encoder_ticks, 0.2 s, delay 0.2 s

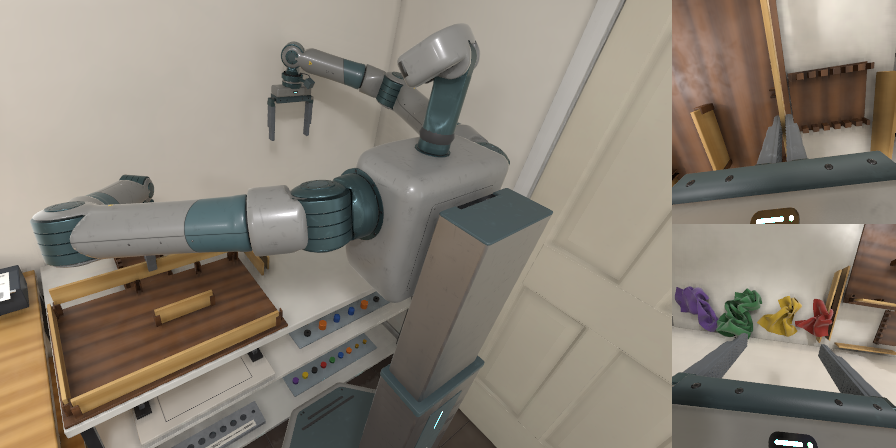R joints 99 16 -85 68 -85 100 -127, 718 -80 371, 0 0 -100, 0 100 0, 128. L joints 73 60 -91 91 81 -75 -57, 596 448 75, 0 0 -100, 100 0 0, 7. Torso joints 798. Base. Camera -352 576 855, 63 -55 -56, -59 -80 12
3175,2228,1078,2818,1084,3185,599,128,2877,2730,1015,3088,2965,1198,1398,7,798,0,0,2048

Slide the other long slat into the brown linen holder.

3175,2229,1078,2819,1084,3185,599,128,2872,2728,1015,3085,2962,1203,1398,0,798,0,0,2048
